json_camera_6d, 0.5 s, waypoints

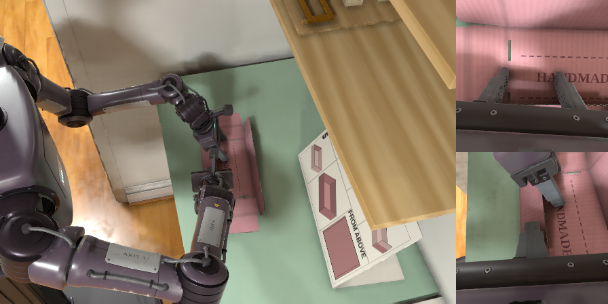R -51 56 1404, -8 -22 97, 99 -8 7, 0. L -14 -14 1482, 43 50 75, 5 81 -58, 64. Base. Camera 1215, 1 -58 -81
{"right": {"position": [-0.051, 0.056, 1.404], "rotation": [-0.067, -0.971, -0.228, 0.994, -0.085, 0.068], "gripper": 0.000}, "left": {"position": [-0.014, -0.014, 1.482], "rotation": [0.903, -0.286, -0.322, 0.052, 0.814, -0.578], "gripper": 0.064}, "base": [0.000, 0.000, 0.000]}

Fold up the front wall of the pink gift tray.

{"right": {"position": [-0.044, 0.064, 1.415], "rotation": [-0.065, -0.974, -0.219, 0.995, -0.081, 0.063], "gripper": 0.000}, "left": {"position": [-0.017, -0.008, 1.489], "rotation": [0.909, -0.275, -0.314, 0.046, 0.813, -0.580], "gripper": 0.065}, "base": [0.000, 0.000, 0.000]}
